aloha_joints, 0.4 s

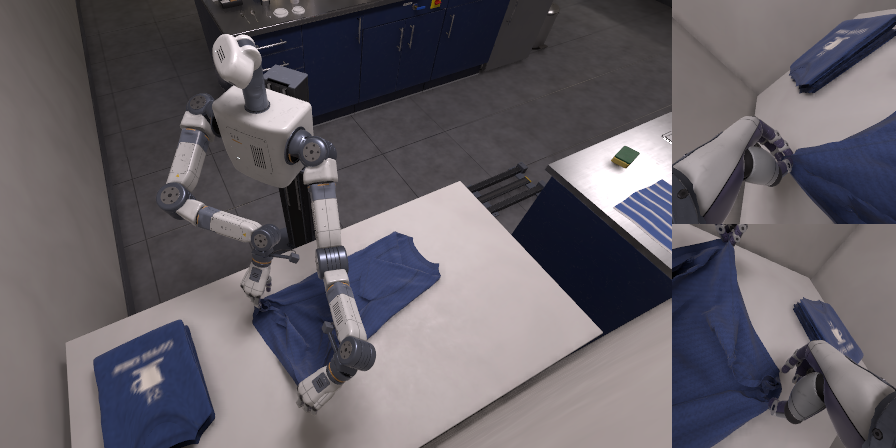R joints 73 -15 -93 82 37 -91 92, 458 227 90, 0 0 -100, 100 9 0, 27, tips 15 18 124, 15 76 126, 6 44 74, -10 40 66, -21 39 60. L joints 47 28 28 56 39 -89 -63, 647 510 112, 15 -8 -99, -85 50 -17, 0, tips 16 -43 122, 21 -56 125, 5 -55 124, -13 -52 122, -28 -53 109. Torso joints 690. Base. Camera 790 669 1183, -52 -27 -81, -47 88 0
[0.824, 0.490, 0.492, 0.971, 0.687, -1.556, -1.104, 0.00, 0.016, -0.043, 0.122, 0.021, -0.056, 0.125, 0.005, -0.055, 0.124, -0.013, -0.052, 0.122, -0.028, -0.053, 0.109, 1.282, -0.267, -1.630, 1.424, 0.651, -1.581, 1.614, 0.28, 0.015, 0.018, 0.124, 0.015, 0.076, 0.126, 0.006, 0.044, 0.074, -0.010, 0.040, 0.066, -0.021, 0.039, 0.060, 0.690, 0.000, 0.000, 0.000]

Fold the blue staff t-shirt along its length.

[0.824, 0.490, 0.492, 0.971, 0.687, -1.556, -1.104, 0.00, 0.016, -0.051, 0.119, 0.020, -0.050, 0.123, 0.004, -0.053, 0.124, -0.013, -0.052, 0.122, -0.027, -0.054, 0.109, 1.234, -0.277, -1.623, 1.382, 0.601, -1.563, 1.588, 0.17, 0.015, 0.025, 0.124, 0.015, 0.068, 0.126, 0.006, 0.043, 0.075, -0.009, 0.040, 0.066, -0.021, 0.039, 0.060, 0.691, 0.000, 0.000, 0.000]
